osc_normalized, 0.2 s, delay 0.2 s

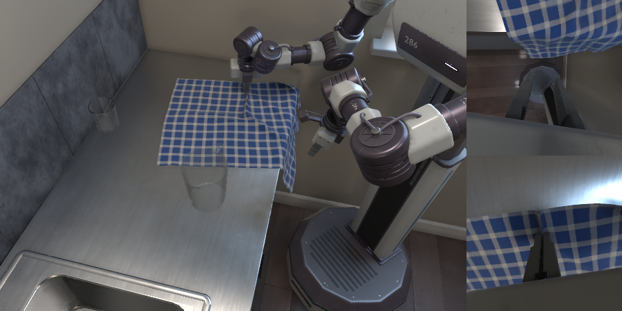R 258 -515 0, -8 -14 -99, -87 50 0, 2. L 259 -143 45, 6 -27 -96, -87 -49 9, 36. Camera 837 351 869, -33 -55 -76, -85 52 0

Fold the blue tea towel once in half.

[0.003, 0.001, -0.001, 0.000, 0.000, 0.000, 1.00, 0.244, -0.151, 0.045, -0.105, -0.013, -0.356, 0.31]
